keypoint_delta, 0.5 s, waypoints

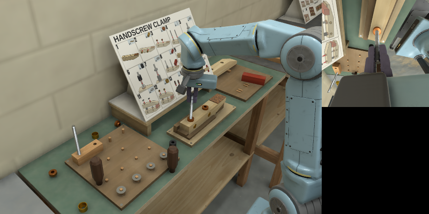R 101 522 804, 1 100 1, 98 -1 -21, 8. Base. Camera 665, 0 57 82, 100 0 0

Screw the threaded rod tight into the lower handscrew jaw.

R502500504519500512478500486 B500500500
